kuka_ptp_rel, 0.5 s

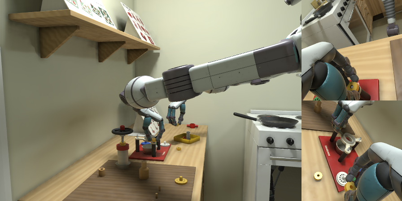R joints 73 66 -67 97 94 -50 -31, 686 -349 144, 0 0 -100, 61 79 0, 17, tips 21 39 153, 33 77 154, 8 75 154. L joints 91 9 -88 53 115 -88 -102, 731 -77 114, 0 0 -100, 79 61 -1, 17, tips 21 -38 152, 34 -75 155, 8 -76 154. Torso joints 525. Base. Camera 281 1089 457, 37 -92 -12, -93 -37 -1

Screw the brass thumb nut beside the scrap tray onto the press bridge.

R: GRIP(2.4)
L: GRIP(25.5)
L: SET_thumb({thumb_x -1.3, thumb_y 17.2, thumb_z 3.6})
L: SET_index({index_x 1.4, index_y -10.9, index_z 2.7})
L: SET_middle({middle_x 0.3, middle_y -10.1, middle_z 2.1})
